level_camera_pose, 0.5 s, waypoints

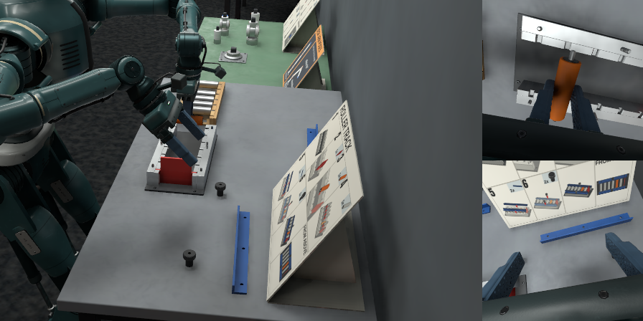R -64 641 1201, 68 73 -6, -7 -1 -100, 110. L -105 762 1592, 0 100 1, -8 1 -100, 24. Base. Camera 858, 3 49 87, 100 -5 0
R484660550568573494493499400110 L474691648500600501492501400024 B500500500

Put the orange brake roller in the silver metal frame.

R484660550568573495493499400110 L472692621500600500492500400011
